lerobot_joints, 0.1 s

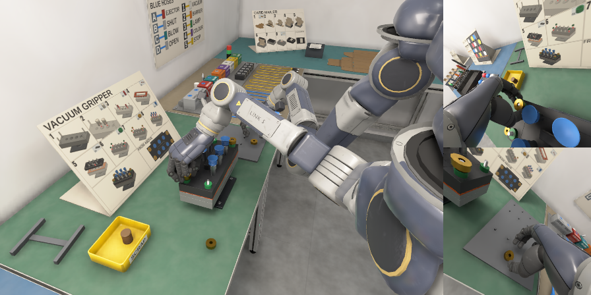R joints 12 28 52 88 13 -92 -68, 430 -461 854, 0 0 -100, 99 11 0, 37, tips 15 21 124, 24 73 125, 6 72 125, -10 41 66, -21 39 59. L joints -73 60 56 60 -83 -89 73, 499 -76 934, 1 0 -100, -64 -76 -1, 19, tips 15 -30 124, 24 -64 126, 6 -63 125, -10 -40 64, -21 -39 58. Torso joints 616. Base. Camera 194 401 1411, 32 -75 -57, -92 -40 0
{"right_j1.pos": 11.8, "right_j2.pos": 28.1, "right_j3.pos": 52.5, "right_j4.pos": 88.3, "right_j5.pos": 12.7, "right_j6.pos": -91.9, "right_j7.pos": -67.6, "right_grip.pos": 38, "right_thumb_x.pos": 14.8, "right_thumb_y.pos": 21.1, "right_thumb_z.pos": 124.1, "right_index_x.pos": 23.8, "right_index_y.pos": 73.0, "right_index_z.pos": 124.9, "right_middle_x.pos": 6.2, "right_middle_y.pos": 72.4, "right_middle_z.pos": 125.0, "right_ring_x.pos": -9.7, "right_ring_y.pos": 40.6, "right_ring_z.pos": 66.1, "right_little_x.pos": -20.9, "right_little_y.pos": 39.4, "right_little_z.pos": 59.3, "left_j1.pos": -72.6, "left_j2.pos": 60.0, "left_j3.pos": 56.0, "left_j4.pos": 60.0, "left_j5.pos": -82.8, "left_j6.pos": -89.1, "left_j7.pos": 72.9, "left_grip.pos": 20, "left_thumb_x.pos": 15.0, "left_thumb_y.pos": -29.7, "left_thumb_z.pos": 123.8, "left_index_x.pos": 23.8, "left_index_y.pos": -63.7, "left_index_z.pos": 125.6, "left_middle_x.pos": 5.9, "left_middle_y.pos": -63.2, "left_middle_z.pos": 125.2, "left_ring_x.pos": -9.8, "left_ring_y.pos": -40.3, "left_ring_z.pos": 64.0, "left_little_x.pos": -21.0, "left_little_y.pos": -39.1, "left_little_z.pos": 58.1, "t1.pos": 615.8, "forward.pos": 0.0, "left.pos": 0.0, "turn_left.pos": 0.0}

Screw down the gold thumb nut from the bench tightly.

{"right_j1.pos": 11.8, "right_j2.pos": 28.1, "right_j3.pos": 52.5, "right_j4.pos": 88.4, "right_j5.pos": 12.7, "right_j6.pos": -92.1, "right_j7.pos": -67.6, "right_grip.pos": 38, "right_thumb_x.pos": 14.5, "right_thumb_y.pos": 21.2, "right_thumb_z.pos": 124.8, "right_index_x.pos": 23.8, "right_index_y.pos": 72.9, "right_index_z.pos": 124.9, "right_middle_x.pos": 6.3, "right_middle_y.pos": 72.5, "right_middle_z.pos": 124.9, "right_ring_x.pos": -9.7, "right_ring_y.pos": 40.6, "right_ring_z.pos": 66.1, "right_little_x.pos": -21.1, "right_little_y.pos": 39.5, "right_little_z.pos": 59.1, "left_j1.pos": -75.4, "left_j2.pos": 57.8, "left_j3.pos": 57.5, "left_j4.pos": 66.6, "left_j5.pos": -79.2, "left_j6.pos": -83.8, "left_j7.pos": 60.9, "left_grip.pos": 3, "left_thumb_x.pos": 16.9, "left_thumb_y.pos": -47.0, "left_thumb_z.pos": 118.8, "left_index_x.pos": 21.8, "left_index_y.pos": -51.7, "left_index_z.pos": 122.6, "left_middle_x.pos": 6.2, "left_middle_y.pos": -53.0, "left_middle_z.pos": 121.4, "left_ring_x.pos": -9.8, "left_ring_y.pos": -40.3, "left_ring_z.pos": 61.1, "left_little_x.pos": -20.0, "left_little_y.pos": -39.1, "left_little_z.pos": 55.1, "t1.pos": 615.4, "forward.pos": 0.0, "left.pos": 0.0, "turn_left.pos": 0.0}
